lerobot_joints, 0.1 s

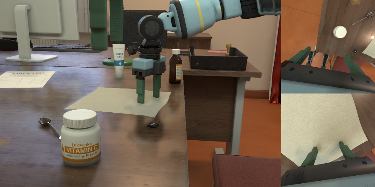R joints 126 81 -108 93 89 -74 43, 460 -540 13, 1 0 -100, -50 -87 0, 71. L joints 138 0 -84 79 -77 98 -100, 482 -73 236, 0 0 -100, 0 -100 0, 110. Torso joints 303. Camera 378 409 283, 11 -96 -26, -99 -11 1
{"right_j1.pos": 126.2, "right_j2.pos": 80.7, "right_j3.pos": -107.7, "right_j4.pos": 93.5, "right_j5.pos": 89.2, "right_j6.pos": -74.5, "right_j7.pos": 42.8, "right_grip.pos": 64, "left_j1.pos": 138.2, "left_j2.pos": -0.2, "left_j3.pos": -84.3, "left_j4.pos": 78.5, "left_j5.pos": -76.7, "left_j6.pos": 98.2, "left_j7.pos": -99.6, "left_grip.pos": 100, "t1.pos": 303.4}

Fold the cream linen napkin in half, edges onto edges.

{"right_j1.pos": 127.2, "right_j2.pos": 80.7, "right_j3.pos": -106.3, "right_j4.pos": 94.1, "right_j5.pos": 89.4, "right_j6.pos": -76.9, "right_j7.pos": 44.7, "right_grip.pos": 61, "left_j1.pos": 138.2, "left_j2.pos": -0.1, "left_j3.pos": -84.3, "left_j4.pos": 78.6, "left_j5.pos": -76.7, "left_j6.pos": 98.2, "left_j7.pos": -99.5, "left_grip.pos": 100, "t1.pos": 303.4}
